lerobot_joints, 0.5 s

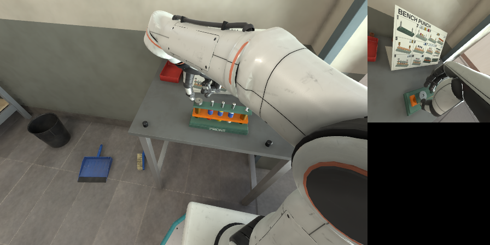R joints -40 1 103 -65 92 68, 513 207 158, -1 -1 -100, 69 -73 0, 36, tips 22 38 177, 34 95 178, 9 95 178, -14 57 93, -30 56 84. Torso joints 376. Base. Camera 15 172 597, 62 12 -78, 19 -98 0
{"j1.pos": -39.8, "j2.pos": 0.9, "j3.pos": 102.9, "j4.pos": -65.4, "j5.pos": 92.4, "j6.pos": 67.6, "grip.pos": 27, "thumb_x.pos": 21.5, "thumb_y.pos": 37.6, "thumb_z.pos": 176.6, "index_x.pos": 34.2, "index_y.pos": 95.3, "index_z.pos": 178.3, "middle_x.pos": 8.9, "middle_y.pos": 95.1, "middle_z.pos": 178.0, "ring_x.pos": -13.7, "ring_y.pos": 57.3, "ring_z.pos": 93.4, "little_x.pos": -30.2, "little_y.pos": 55.6, "little_z.pos": 84.4, "t1.pos": 376.4, "forward.pos": 0.0, "left.pos": 0.0, "turn_left.pos": 0.0}

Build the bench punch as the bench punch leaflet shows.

{"j1.pos": -30.7, "j2.pos": -12.5, "j3.pos": 116.3, "j4.pos": -40.7, "j5.pos": 54.8, "j6.pos": 30.9, "grip.pos": 26, "thumb_x.pos": 21.4, "thumb_y.pos": 37.9, "thumb_z.pos": 176.6, "index_x.pos": 34.2, "index_y.pos": 95.3, "index_z.pos": 178.3, "middle_x.pos": 8.9, "middle_y.pos": 95.6, "middle_z.pos": 178.0, "ring_x.pos": -13.8, "ring_y.pos": 57.6, "ring_z.pos": 93.0, "little_x.pos": -29.6, "little_y.pos": 55.7, "little_z.pos": 84.1, "t1.pos": 376.4, "forward.pos": 0.0, "left.pos": 0.0, "turn_left.pos": 0.0}
